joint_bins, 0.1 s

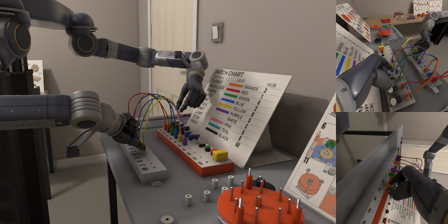R joints 85 57 -107 110 105 -50 -129, 409 -124 56, 67 40 -63, -51 86 0, 0, tips 15 37 123, 16 60 125, 6 45 63, -10 43 56, -22 42 51. L joints 39 79 -88 66 127 -73 -30, 498 92 126, -49 -29 -82, -50 86 0, 11, tips 15 -28 124, 15 -66 126, 7 -44 74, -10 -40 66, -21 -39 59. Torso joints 517. Base. Camera 600 -803 316, -16 96 -22, 99 16 0

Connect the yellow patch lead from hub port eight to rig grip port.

127 128 127 127 129 129 127 1 128 128 128 128 128 128 128 128 128 128 128 128 128 128 128 128 128 128 128 128 128 128 29 128 128 128 128 128 128 128 128 128 128 128 128 128 128 128 129 128 128 128
